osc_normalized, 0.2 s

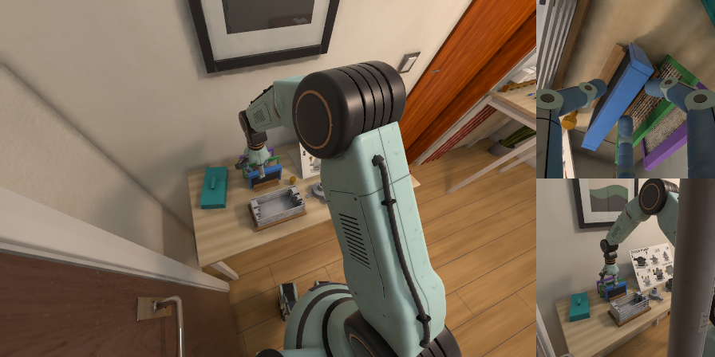R 490 227 927, 0 0 -100, 96 29 0, 48, tips 0 -32 146, 28 16 146, -28 16 146. Base. Camera 43 207 1523, 56 -3 -83, -5 -100 0

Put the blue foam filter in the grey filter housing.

[-0.001, -0.004, -0.043, 0.000, 0.000, 0.000, 0.32, 0.000, 0.000, 0.000, 0.000, 0.000, 0.000, 0.000, 0.000, 0.000, 0.000, 0.000, 0.000]
